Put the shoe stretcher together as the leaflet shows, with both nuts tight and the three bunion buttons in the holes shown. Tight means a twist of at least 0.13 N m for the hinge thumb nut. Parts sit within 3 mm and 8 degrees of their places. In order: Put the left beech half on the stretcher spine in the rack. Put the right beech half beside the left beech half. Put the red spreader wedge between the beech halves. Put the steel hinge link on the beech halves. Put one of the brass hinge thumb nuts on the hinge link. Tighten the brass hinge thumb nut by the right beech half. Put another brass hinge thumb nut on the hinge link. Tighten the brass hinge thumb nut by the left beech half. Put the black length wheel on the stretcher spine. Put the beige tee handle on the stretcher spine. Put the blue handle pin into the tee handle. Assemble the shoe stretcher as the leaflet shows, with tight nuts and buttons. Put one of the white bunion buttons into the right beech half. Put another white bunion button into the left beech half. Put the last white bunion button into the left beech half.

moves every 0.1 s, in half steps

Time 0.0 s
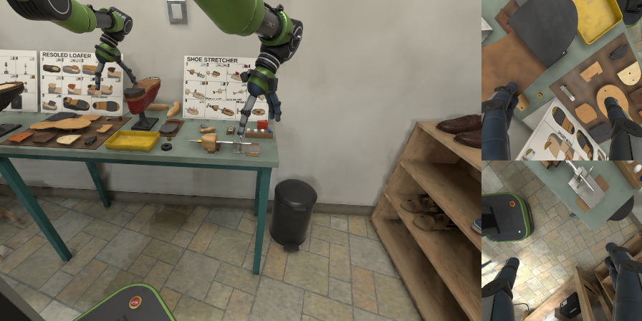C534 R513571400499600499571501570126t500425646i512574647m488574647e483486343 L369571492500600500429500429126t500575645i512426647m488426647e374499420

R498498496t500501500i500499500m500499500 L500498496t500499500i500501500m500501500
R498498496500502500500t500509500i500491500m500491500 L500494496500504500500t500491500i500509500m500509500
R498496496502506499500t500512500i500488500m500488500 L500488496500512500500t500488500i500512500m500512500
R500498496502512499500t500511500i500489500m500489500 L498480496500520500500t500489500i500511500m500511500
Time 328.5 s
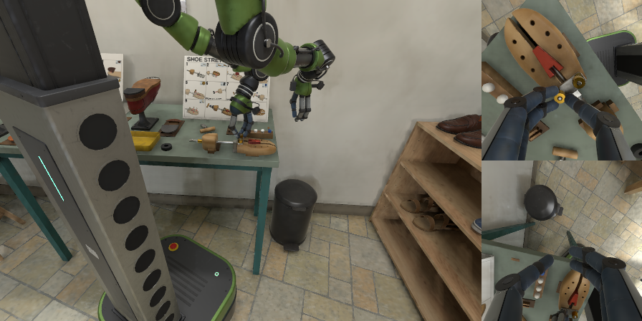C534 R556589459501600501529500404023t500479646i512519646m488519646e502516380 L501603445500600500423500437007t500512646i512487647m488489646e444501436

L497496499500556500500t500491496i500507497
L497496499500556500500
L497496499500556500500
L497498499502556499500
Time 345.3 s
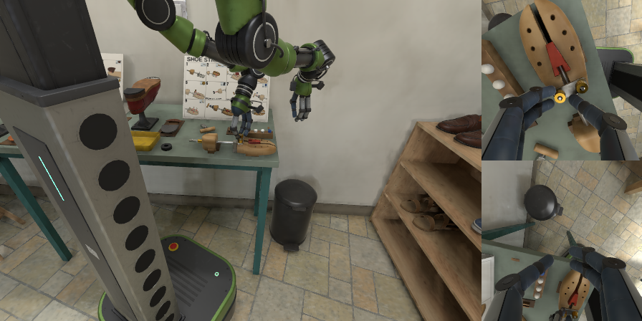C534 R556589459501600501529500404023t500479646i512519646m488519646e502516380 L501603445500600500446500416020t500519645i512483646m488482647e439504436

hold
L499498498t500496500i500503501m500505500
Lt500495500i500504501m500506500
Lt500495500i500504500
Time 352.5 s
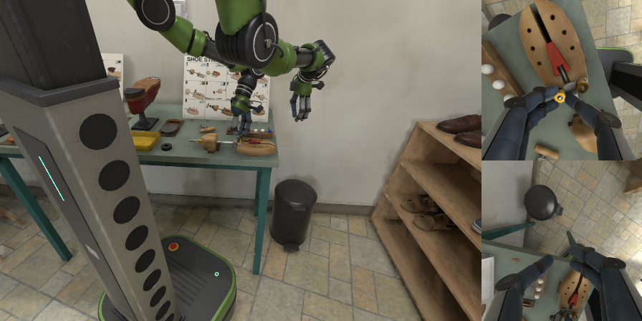C534 R556589459501600501529500404023t500479646i512519646m488519646e502516380 L501603445500600500444500417008t500513645i512486647m488489647e439504436

L498498501500538500500
L498498501500550500500m500504498
L498498501500554500500
L498498501500554500500t500493497m500504498
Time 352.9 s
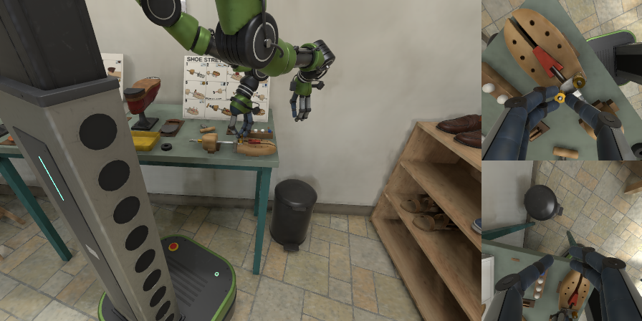C534 R556589459501600501529500404023t500479646i512519646m488519646e502516380 L501603445500600499422500437007t500513645i512487647m488490646e444501436

L497498499500554500500t500492497i500507497
L497498499502554499500t500491496m500505498
L497498499502554499500
L497498499500554500500t500491497
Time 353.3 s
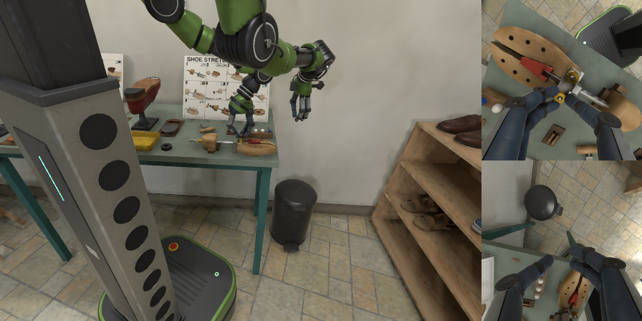C534 R556589459501600501529500404023t500479646i512519646m488519646e502516380 L501603445500600500406500466006t500512645i512487646m488490646e447499434

L497498499500556500500t500493498m500504499
L497498499500556500500t500492497m500505498
L497498499502556499500
L497498499500554500500
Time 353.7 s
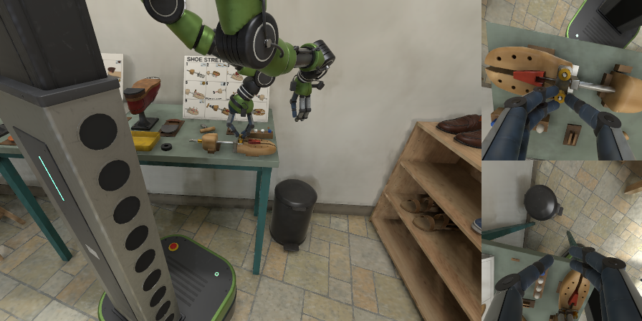C534 R556589459501600501529500404023t500479646i512519646m488519646e502516380 L501603446500600500400500500007t500513645i512487646m488490646e448499432

L497498497500554500500
L498498496500554500500
L498498496502554499500
L498498496502554499500
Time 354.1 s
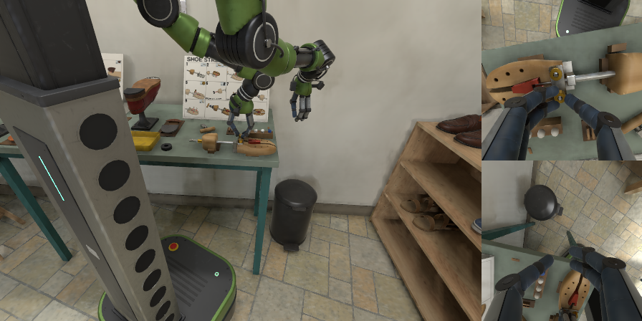C534 R556589459501600501529500404023t500479646i512519646m488519646e502516380 L501603446500600500406500533007t500513645i512487646m488490646e445501429

L497498497502552499500
L497500497500536500500
L497500497500518500500
hold
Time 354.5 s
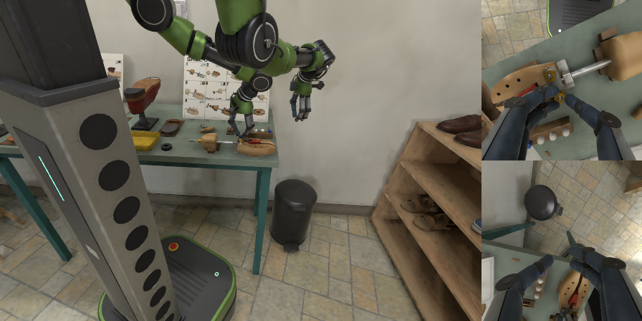C534 R556589459501600501529500404023t500479646i512519646m488519646e502516380 L501603446499600500414500552006t500513645i512487646m488490646e442504427

hold
Lt500494498i500505499m500503499
Lt500498499i500502499m500501499
Lt500501500i500499500m500499500
Lt500502500i500498500m500498500
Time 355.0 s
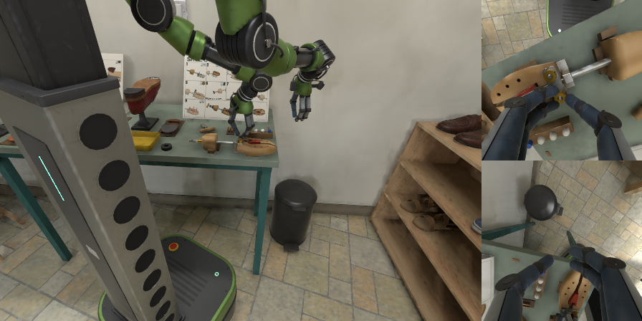C534 R556589459501600501529500404023t500479646i512519646m488519646e502516380 L501603446500600500414500552009t500514645i512486647m488490646e442504427

Lt500503500i500496500m500497500
Lt500504500i500495500m500495500
Li500497500
Lm500497500
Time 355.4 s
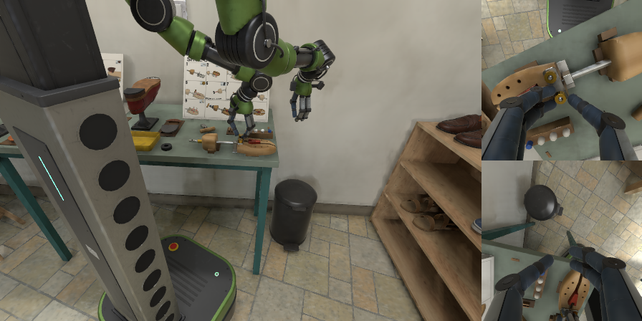C534 R556589459501600501529500404023t500479646i512519646m488519646e502516380 L501603445500600500414500552017t500518646i512482647m488485646e442504427

L497498499500496500500
L497498499500476500500m500498500
L497498499500452500500
L497500499500436500500
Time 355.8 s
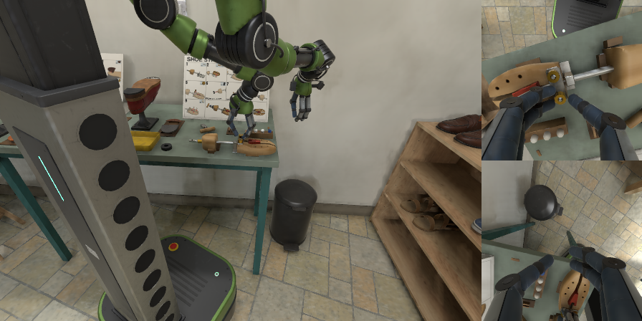C534 R556589459501600501529500404023t500479646i512519646m488519646e502516380 L501603445500600500406500535018t500518646i512482647m488483646e444502428

L498498501500432500500t500501500m500499500
L496498500500430500500
L497496499500430500500
L495498498500430500500
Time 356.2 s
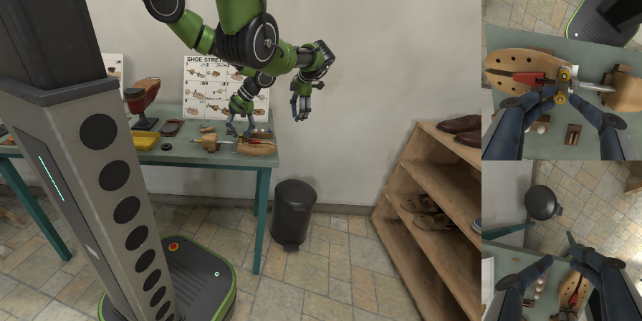C534 R556589459501600501529500404023t500479646i512519646m488519646e502516380 L501603445499600500400500493020t500519646i512482647m488483646e448499431

L497496497500430500500
L495498498499430498500
L496498500499430498500
L496500500499430498500
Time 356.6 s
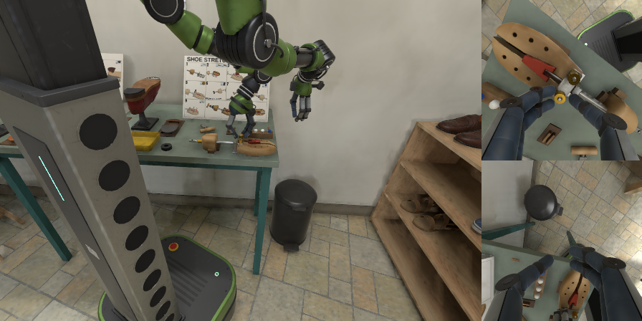C534 R556589459501600501529500404023t500479646i512519646m488519646e502516380 L501603445500600500413500451020t500519646i512482647m488483646e447500434

L497498499500430500500
L497500497498430501500
L499498498500434500500
L497500499499454498500
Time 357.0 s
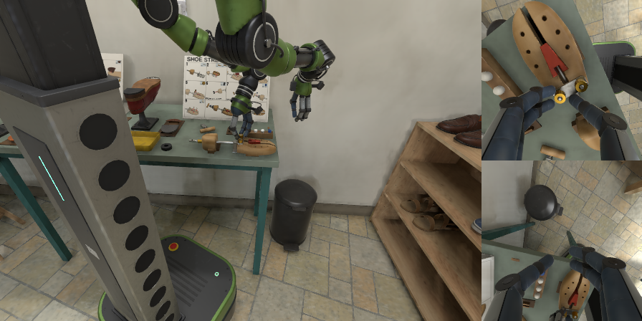C534 R556589459501600501529500404023t500479646i512519646m488519646e502516380 L501603445499600500441500419020t500519646i512482647m488483646e442503436

L497498499
hold
hold
hold
Lt500495500i500505500m500504500
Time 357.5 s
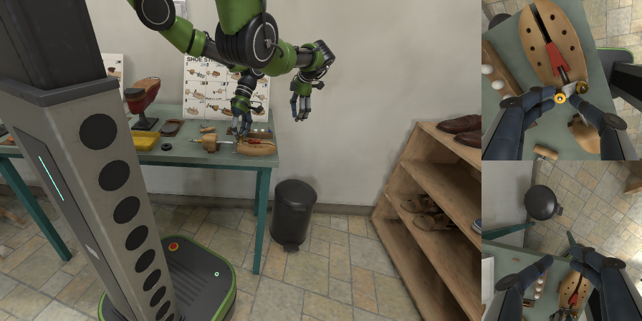C534 R556589459501600501529500404023t500479646i512519646m488519646e502516380 L501603445500600500445500416020t500519646i512482647m488483646e439504436

hold
Lt500495500i500505500
Lt500495500i500505500m500504500
Lt500495500i500500499m500504501
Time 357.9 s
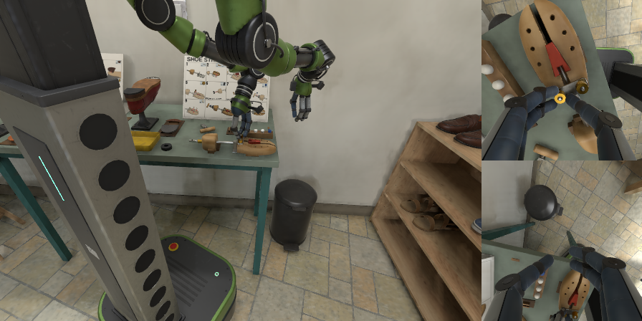C534 R556589459501600501529500404023t500479646i512519646m488519646e502516380 L501603445500600500445500416009t500513646i512488647m488487646e439504436

Lt500497500i500499500
Lt500501500m500505500
Lm500506500
L498500501500510500500m500506500
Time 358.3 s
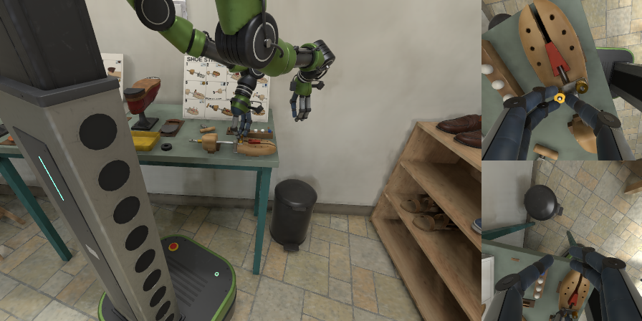C534 R556589459501600501529500404023t500479646i512519646m488519646e502516380 L501603445500600500445500417007t500513646i512486647m488492647e439504436

L498498501500528500500t500496499i500502499m500502499
L497498499500544500500t500492498i500505499m500502498
L497498499500552500500t500491497i500506498m500502498
L497498499500554500500t500492497m500503498
